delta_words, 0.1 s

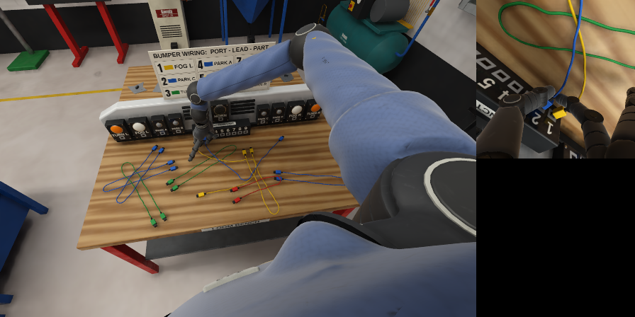R -173 849 747, -4 98 22, -66 14 -74, 58, tips 0 -12 176, 15 126 155, -15 11 178. Base. Head -30 53. Camera 1749, 0 80 60, 100 0 0

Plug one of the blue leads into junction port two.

R left 2 down 1 away 4 close 1t500500500i500500500m500500500 B500500500
